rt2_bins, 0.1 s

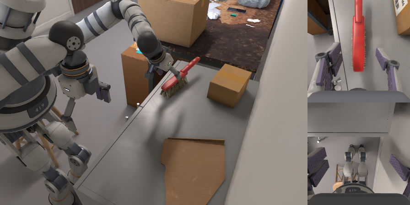R 404 -34 197, 0 0 -100, 0 -100 0, 120. L 474 356 112, 11 56 -82, 98 -19 0, 72. Camera 769 -327 646, -35 64 -69, 88 47 -1

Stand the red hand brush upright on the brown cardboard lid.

0 128 128 128 128 128 128 0 128 130 126 128 128 128 109
